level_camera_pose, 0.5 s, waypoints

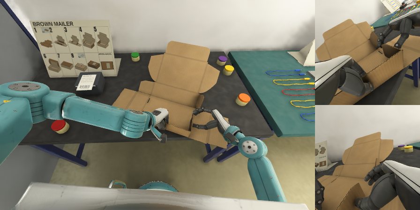R 170 495 282, -81 53 27, 26 -9 96, 47, tips 15 16 124, 22 78 125, 4 77 125. L 35 510 252, 25 97 -6, -40 5 -92, 0, tips 13 -41 124, 17 -52 124, 1 -52 125. Base. Head 4 54. Camera 1369, 0 81 59, 100 0 0
R543624321419553527526491596047t500500500i500500500m500500500 L509627313525597494460505408000t500500500i500500500m500500500 B500500500 E500500

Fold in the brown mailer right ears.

R529625322416553507506497600046t501501500i500500499m500501499 L509629313525597493461504408000t504469484i503516493m504512495
